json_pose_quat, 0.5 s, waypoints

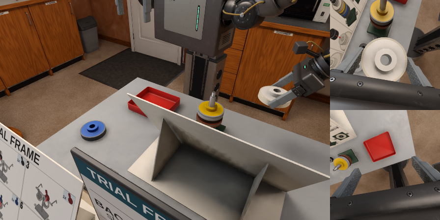R 455 42 370, 0 0 -100, 0 -100 0, 110. L 318 486 197, 15 -56 -82, -96 -26 0, 89. Camera 921 572 553, -59 -50 -63, -65 76 1
{"right": {"position": [0.455, 0.042, 0.370], "rotation": [0.000, 1.000, 0.000, 0.000], "gripper": 0.110}, "left": {"position": [0.318, 0.486, 0.197], "rotation": [0.182, 0.757, -0.579, 0.241], "gripper": 0.089}}

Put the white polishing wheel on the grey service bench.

{"left": {"position": [0.288, 0.552, 0.137], "rotation": [0.182, 0.759, -0.578, 0.239], "gripper": 0.079}}
